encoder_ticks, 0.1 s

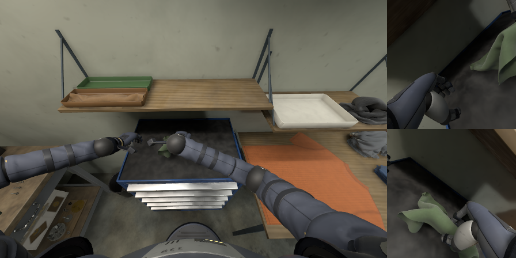R joints 41 3 -67 96 1 -94 69, 506 69 1079, 5 0 -100, 100 -4 5, 14, tips 20 23 125, 22 54 127, 1 50 127, -12 48 122, -28 50 110. L joints 66 69 -100 108 22 -32 69, 526 307 1052, 14 -3 -99, -97 19 -14, 38, tips 15 -21 124, 21 -73 125, 4 -73 125, -13 -73 121, -28 -75 109. Torso joints 936. Base. Head 0 49. Camera 129 0 1645, 66 0 -75, 0 -100 0
2514,2085,1291,3135,2064,974,2828,14,20,23,125,22,54,127,1,50,127,-12,48,122,-28,50,110,2798,2834,913,3281,2296,1681,2831,38,15,-21,124,21,-73,125,4,-73,125,-13,-73,121,-28,-75,109,936,0,0,2048,2049,2601

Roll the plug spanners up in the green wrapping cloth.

2524,2081,1300,3181,2066,922,2819,0,19,63,110,19,31,117,4,38,121,-12,47,122,-27,50,109,2798,2834,914,3281,2295,1681,2831,37,15,-20,124,21,-73,125,4,-73,125,-13,-73,121,-28,-75,109,936,0,0,2048,2049,2601
